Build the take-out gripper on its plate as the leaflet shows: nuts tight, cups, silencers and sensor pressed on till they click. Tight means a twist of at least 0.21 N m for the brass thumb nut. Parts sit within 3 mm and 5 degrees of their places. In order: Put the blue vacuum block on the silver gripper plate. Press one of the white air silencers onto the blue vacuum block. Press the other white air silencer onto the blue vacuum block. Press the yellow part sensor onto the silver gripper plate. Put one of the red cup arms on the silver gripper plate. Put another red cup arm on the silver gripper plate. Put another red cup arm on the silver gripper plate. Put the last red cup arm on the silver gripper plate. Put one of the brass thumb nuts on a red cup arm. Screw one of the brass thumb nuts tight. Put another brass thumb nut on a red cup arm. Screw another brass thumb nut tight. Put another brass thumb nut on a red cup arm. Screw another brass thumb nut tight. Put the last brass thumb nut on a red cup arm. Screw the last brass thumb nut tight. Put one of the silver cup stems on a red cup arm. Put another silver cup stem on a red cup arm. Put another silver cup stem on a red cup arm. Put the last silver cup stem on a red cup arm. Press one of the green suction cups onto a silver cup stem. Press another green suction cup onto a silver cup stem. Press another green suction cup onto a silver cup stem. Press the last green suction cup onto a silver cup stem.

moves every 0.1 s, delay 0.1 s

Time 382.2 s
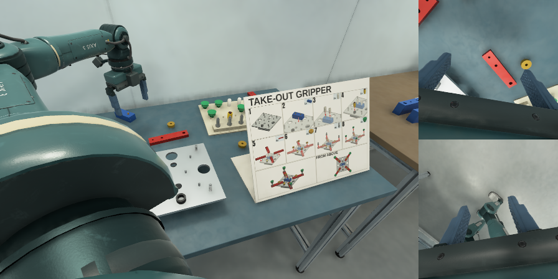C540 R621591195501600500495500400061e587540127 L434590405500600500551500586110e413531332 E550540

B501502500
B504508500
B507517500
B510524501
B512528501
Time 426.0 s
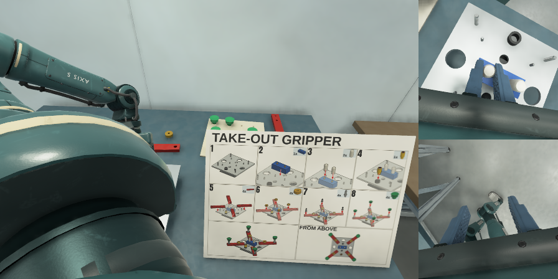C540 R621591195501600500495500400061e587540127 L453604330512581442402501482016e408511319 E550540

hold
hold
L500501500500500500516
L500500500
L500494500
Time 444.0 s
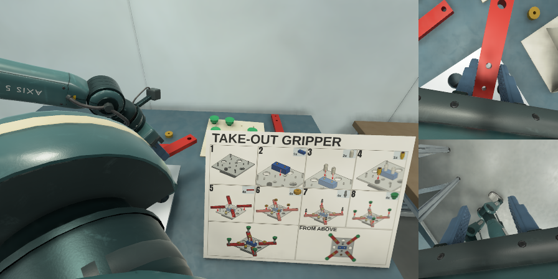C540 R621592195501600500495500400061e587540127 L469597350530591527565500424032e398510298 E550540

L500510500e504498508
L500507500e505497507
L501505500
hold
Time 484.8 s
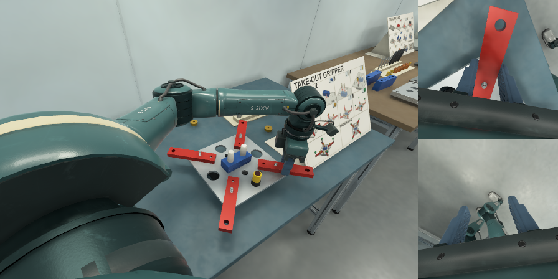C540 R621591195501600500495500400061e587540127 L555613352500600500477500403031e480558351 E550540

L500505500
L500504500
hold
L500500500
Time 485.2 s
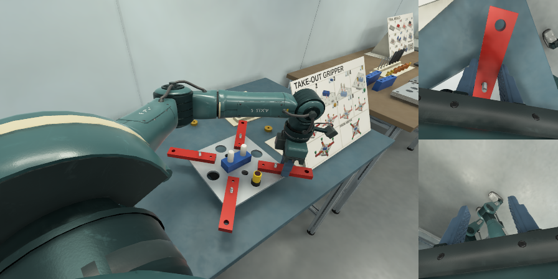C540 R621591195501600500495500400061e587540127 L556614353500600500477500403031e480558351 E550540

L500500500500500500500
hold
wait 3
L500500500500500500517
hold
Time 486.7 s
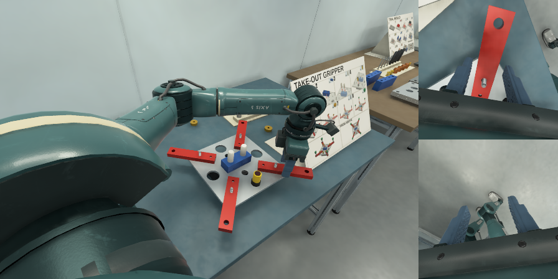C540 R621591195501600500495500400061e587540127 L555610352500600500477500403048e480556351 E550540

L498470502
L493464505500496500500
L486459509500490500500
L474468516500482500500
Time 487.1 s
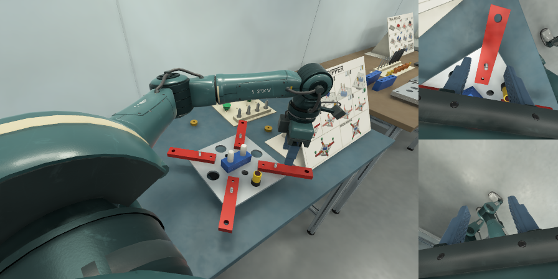C540 R621591195501600500495500400061e587540127 L553595354501600500482500402052e477549353 E550540

L460483523500474501500
L450498527500468501500
L446509527500466500500
L445515526500466500500
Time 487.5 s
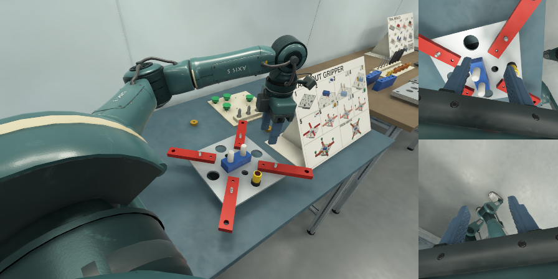C540 R621591195501600500496500400061e587540127 L535589364500600501523501403052e458548353 E550540

L445517526500466500500
L446518525500466500500
L445519522500466500500
L444519519500466500500
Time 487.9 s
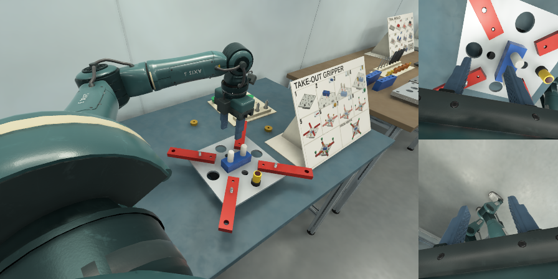C540 R621591195501600500495500400061e587540127 L510597376500600501570500428052e437546348 E550540

L443518518500466500500
L443517517500466500500
L443516515500465501500
L443516512500466501500
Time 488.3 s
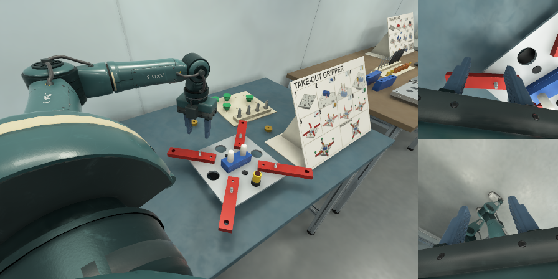C540 R621591195501600500495500400061e587540127 L485605384500600500596500474052e421540340 E550540

L442518510500466500500
L442518509500466500500
L442518508500466500500
L447517506500469500500e487492487
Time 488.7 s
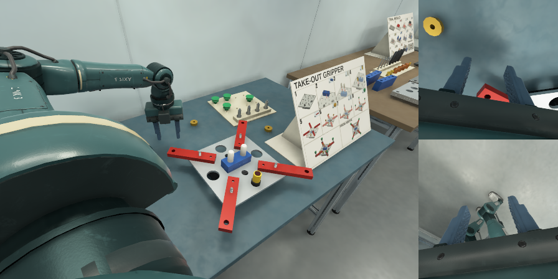C540 R621591195501600500495500400061e587540127 L459613388500600500597500526052e412533332 E550540

L453514504500474500500
L463510503500479500500
L474507502500485501500
L487504501500493501500
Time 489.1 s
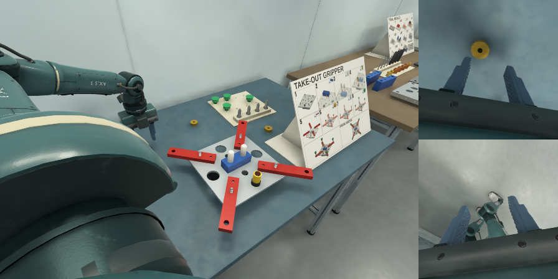C540 R621592195501600500495500400061e587540127 L440619390500600500580500560052e409531329 E550540

hold
L499500500500500500500
hold
hold
L500503500
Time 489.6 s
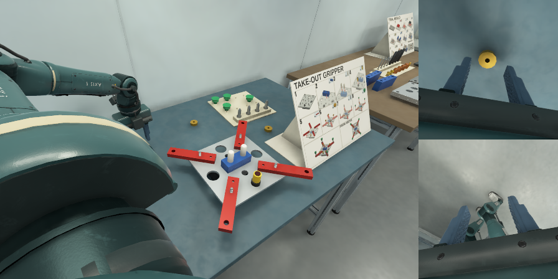C540 R621592195501600500495500400061e587540127 L437619390500600500578500563052e409531328 E550540

L500509499
L500514499
L501517500
L500516500
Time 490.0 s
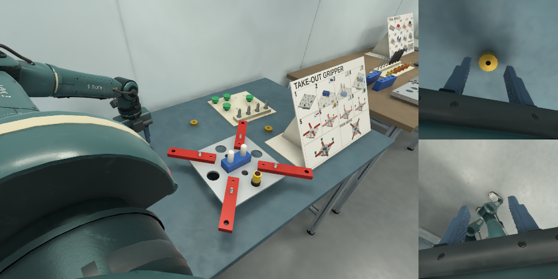C540 R621592195501600500495500400061e587540127 L438624390500600500578501563052e411533330 E550540

L499512500
L500506500
L500502500
hold
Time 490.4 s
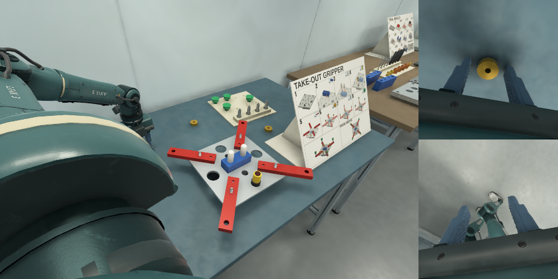C540 R621592195501600500495500400061e587540127 L437628390500600500578501563052e411533331 E550540

L500500500500500500460
L500500500500500500460
L500500500500500500460
L500500500500500500460
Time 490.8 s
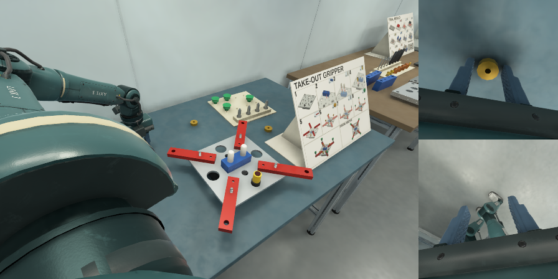C540 R621592195501600500495500400061e587540127 L437628390500600500578501563034e411533331 E550540

L500500500500500500466
hold
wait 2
L500496500
L501492499
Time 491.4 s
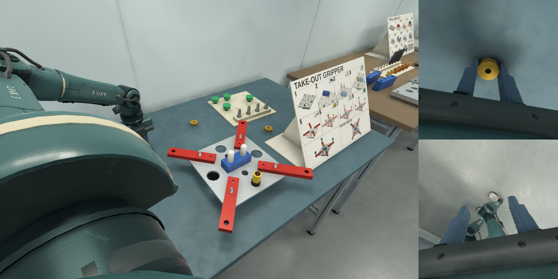C540 R621592195501600500495500400061e587540127 L437628390500600500578501563031e411533331 E550540

L502489494
L505488487
L509486475500499500500
L514485462
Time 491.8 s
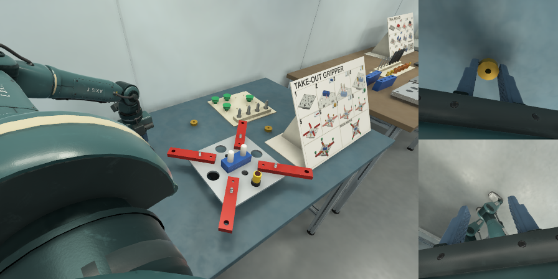C540 R621592195501600500495500400061e587540127 L440622384499600500577500564031e408529327 E550540

L520485454500499500500e486484478
L524487450e488486479
L528488447499498500500e492487483
L531488448e496490489
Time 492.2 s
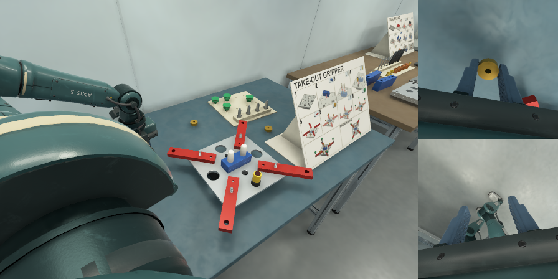C540 R621591195501600500495500400061e587540127 L450616362499600500576500565031e403522318 E550540

L536488454499498499500e500496497
L541489460e503504506
L546488466500499500500e508513517
L549486471500499500500
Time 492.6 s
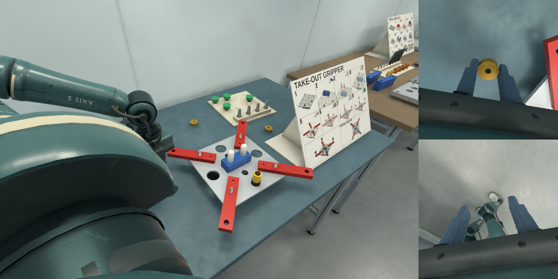C540 R621591195501600500495500400061e587540127 L468611344499600500575500567031e404523320 E550540

L553486477499498500500
L557486483499498500500
L557487488
L556488491500499500500
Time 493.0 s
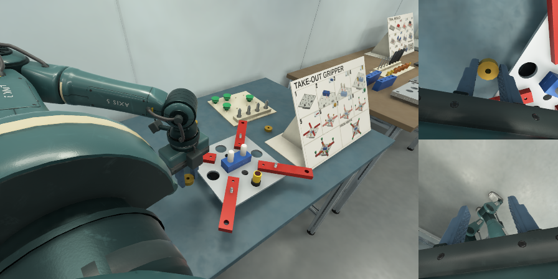C540 R621591195501600500495500400061e587540127 L492604336499600500573501568031e418538337 E550540

L551490494500498500500
L544492496
L532494497
L521496498e522507508
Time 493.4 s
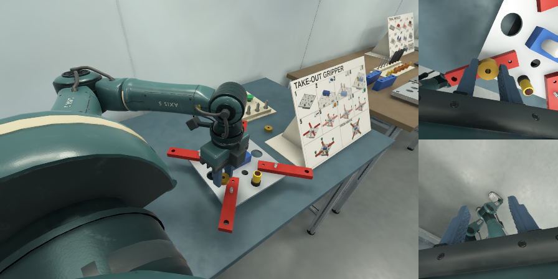C540 R621591195501600500495500400061e587540127 L511601334499600500572501569031e438550348 E550540

L511502499500500499500e509500504
L503508499e501500501
L500508499e500504499
L499505500e499502499
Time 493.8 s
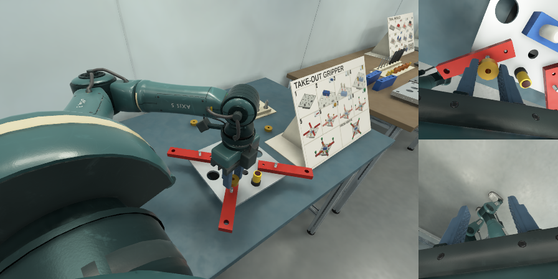C540 R621591195501600500496500400061e587540127 L514603333500600500572501570031e441551349 E550540

hold
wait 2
L500501500
L500503499
L500505499
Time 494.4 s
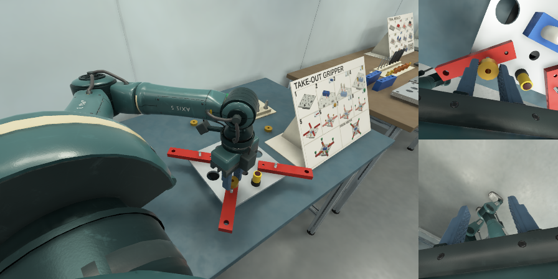C540 R621592195501600500495500400061e587540127 L514604333500600500572500570031e441551349 E550540

L500505500
L500505500
L500506500
L500506500
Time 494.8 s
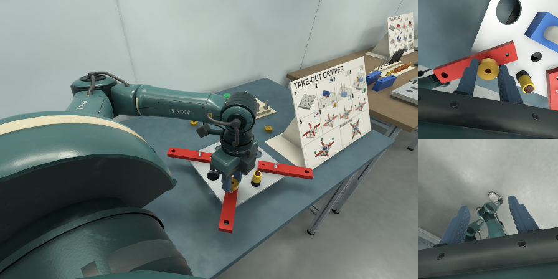C540 R621592195501600500495500400061e587540127 L514606333500600500572500569031e441552349 E550540

L500505500
L500505500
L501505500
L500504500
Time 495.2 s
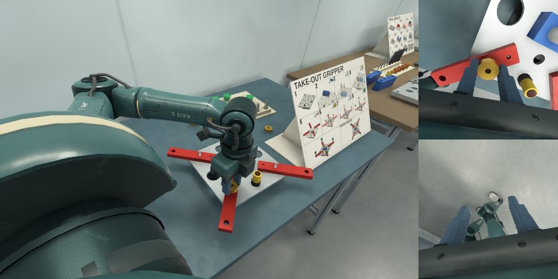C540 R621592195501600500495500400061e587540127 L514609333500600500572501569031e441553349 E550540

hold
L500500500
hold
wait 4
L500500501500524500500
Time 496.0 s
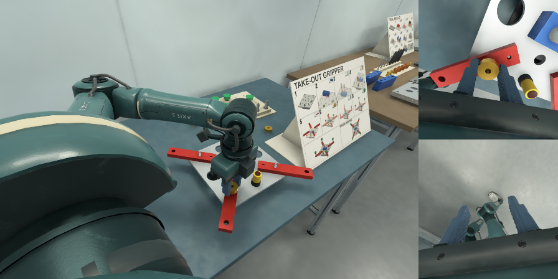C540 R621592195501600500495500400061e587540127 L514609333500600500572500569031e441553349 E550540

L500500501500549500500
L500500500500558500500
L500501500500558500500
L500501499500558500500
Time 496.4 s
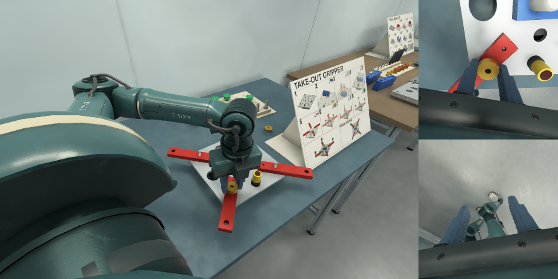C540 R621592195501600500495500400061e587540127 L514609333500600500600500507031e441553349 E550540

L500500499500558500500
L499500499500558500500
L499501500500559500500e499494501
L499501500500559500500
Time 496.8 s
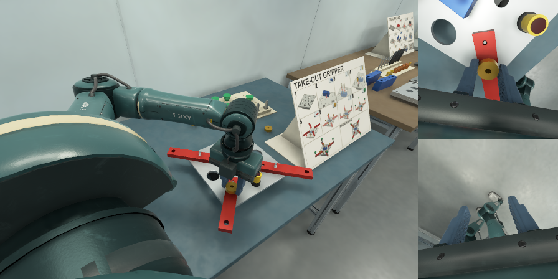C540 R621592195501600500495500400061e587540127 L515609332500600501568500427031e441552349 E550540

L499501500500559500500
L499501500500558500500
L499501500500558500500
L499500500500558500500
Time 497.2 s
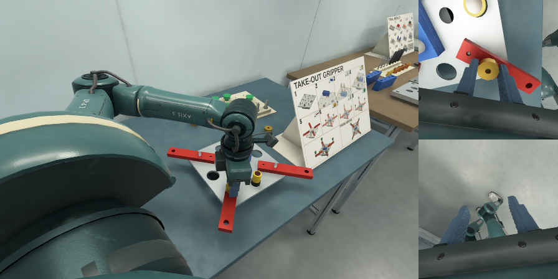C540 R621591195501600500495500400061e587540127 L515609332500600500486500401031e441551349 E550540

L499500501500558500500
L499500501500559500500
L499500502500559500500
L499500502500557500500
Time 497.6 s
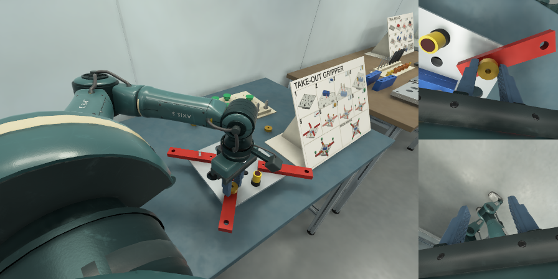C540 R621591195501600500495500400061e587540127 L514609332501600500413500450031e441551349 E550540

L499501502500557500500e499494501
L499501502501558500500
L499501502501558500500
L500501502500558500500
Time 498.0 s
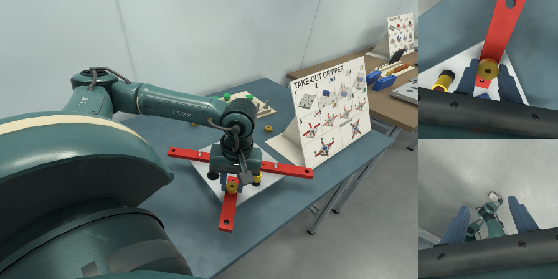C540 R621591195501600500495500400061e587540127 L514609332500600500406501535031e441549349 E550540

L500500502500558500500
L500500501500558500500
L500500501500555500500
L500500501500533500500
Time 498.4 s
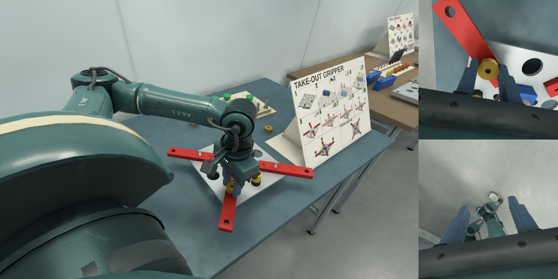C540 R621591195501600500495500400061e587540127 L513609332500600499468501595031e441549349 E550540

L500500501500511500500
hold
hold
L500500501500500500515
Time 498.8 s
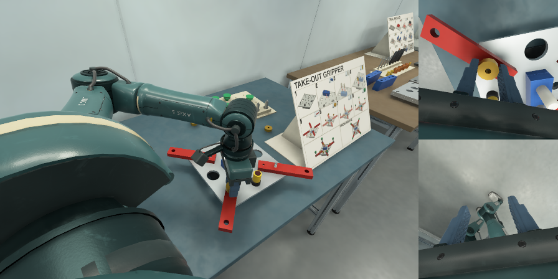C540 R621591195501600500495500400061e587540127 L513609333500600499487501599031e441549349 E550540

L500500501500500500510
hold
hold
L500500499500496500500
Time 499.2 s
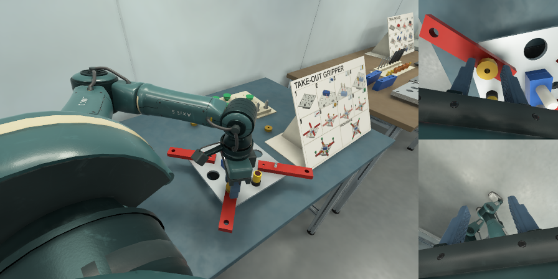C540 R621591195501600500495500400061e587540127 L513609333500600499487500599041e441549349 E550540

L500501499500477500500
L500501500500457500500
L500500501500447500500
L500500500500445500500e500498500
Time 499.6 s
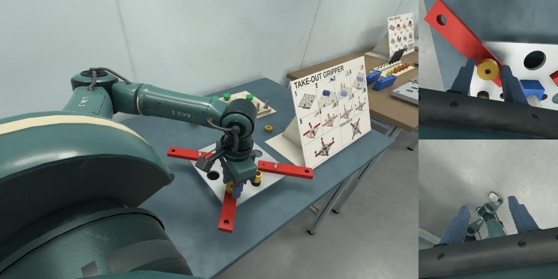C540 R621591195501600500495500400061e587540127 L513609332500600499445500583041e441550349 E550540

L500501500500446500500
L500500500501446500500
L500500500500445500500
L500501499500446500500
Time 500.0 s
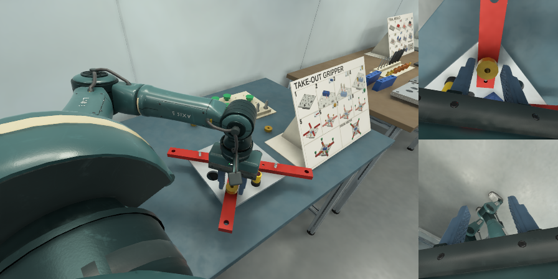C540 R621592195501600500495500400061e587540127 L514609332500600500401500515041e441550349 E550540

L500500500500446500500
L500500500500445500500
L500500500500445500500
L501500500500446500500
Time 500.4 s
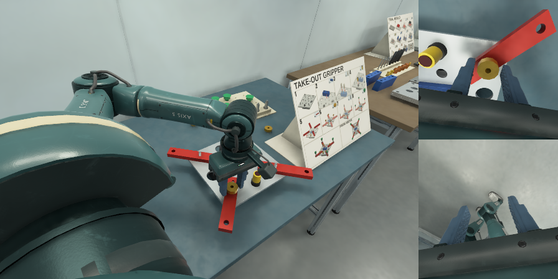C540 R621592195501600500495500400061e587540127 L514610332500600500422500437041e441552349 E550540

L501500500500445500500e500497501
L500500500500446500500
L500500500500445500500
L500500500500446500500
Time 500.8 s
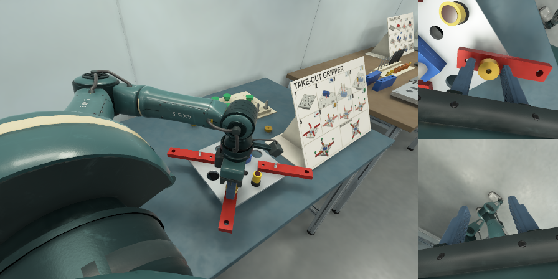C540 R621592195501600500495500400061e587540127 L515610332500600500495500400041e441551349 E550540

L500500500501446500500
L500501500501446500500
L500500500500445500500
L500500500500446500500
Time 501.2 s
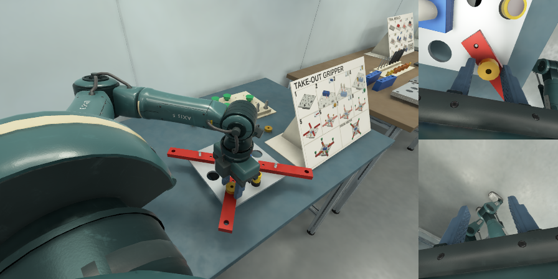C540 R621592195501600500495500400061e587540127 L515610333500600501570501429041e441552349 E550540

L500500500500446500500
L500499500500445500500
L500500499500446500500
L500501499500446500500e501500500
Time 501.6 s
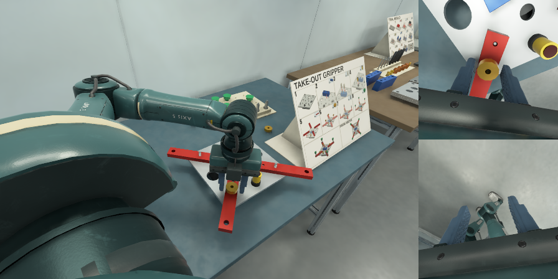C540 R621592195501600500495500400061e587540127 L514609333500600500600500505041e441554348 E550540

L500500500500446500500
L500499501500449500460
L499500500500468500500
hold
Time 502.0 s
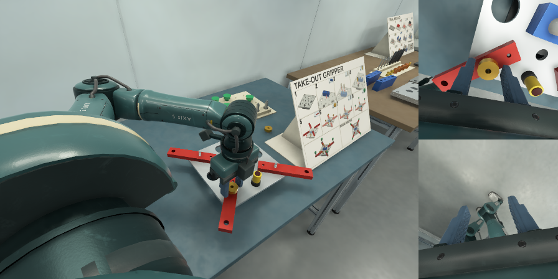C540 R621592195501600500495500400061e587540127 L514610333500600500569500573035e441554348 E550540

L500500500500499500500
L500500500500504500500
L500500500500523500500
L500500500500544500500
